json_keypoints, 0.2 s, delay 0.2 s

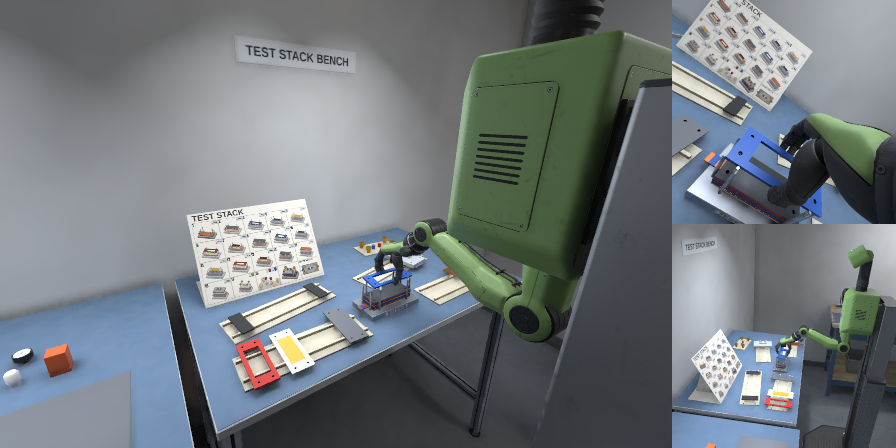R 471 -145 107, 13 1 -99, 99 2 13, 53, tips 14 13 124, 23 81 125, 7 81 126, -10 43 56. Base. Camera -157 430 559, 81 -50 -32, -52 -85 1
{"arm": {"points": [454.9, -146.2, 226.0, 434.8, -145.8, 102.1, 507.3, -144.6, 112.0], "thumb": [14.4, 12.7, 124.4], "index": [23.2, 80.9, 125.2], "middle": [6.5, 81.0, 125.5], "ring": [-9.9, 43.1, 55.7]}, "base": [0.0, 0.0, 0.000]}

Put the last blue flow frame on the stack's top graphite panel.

{"arm": {"points": [462.4, -145.7, 222.7, 443.2, -145.2, 100.7, 501.7, -144.2, 105.6], "thumb": [14.9, 27.7, 122.4], "index": [22.7, 74.4, 124.6], "middle": [6.4, 73.5, 124.3], "ring": [-9.9, 43.2, 55.7]}}
